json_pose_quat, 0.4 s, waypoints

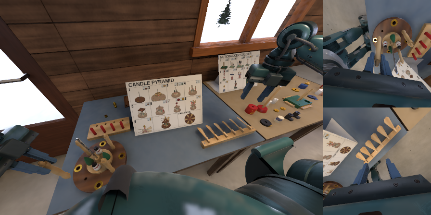R 328 -472 280, -1 0 -100, -57 -82 1, 50. L 305 252 219, -9 -33 -94, 97 -24 0, 17. Base. Head -17 43. Camera 107 -24 547, 69 -21 -69, -29 -96 0
{"right": {"position": [0.328, -0.472, 0.280], "rotation": [0.001, 0.955, -0.296, -0.004], "gripper": 0.050}, "left": {"position": [0.305, 0.252, 0.219], "rotation": [0.107, 0.776, 0.606, -0.138], "gripper": 0.017}, "base": [0.000, 0.000, 0.000], "head": [-0.299, 0.758]}

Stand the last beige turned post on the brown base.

{"right": {"position": [0.328, -0.472, 0.279], "rotation": [0.002, 0.957, -0.291, 0.001]}, "left": {"position": [0.314, 0.239, 0.159], "rotation": [0.105, 0.778, 0.604, -0.138], "gripper": 0.011}, "head": [-0.302, 0.758]}
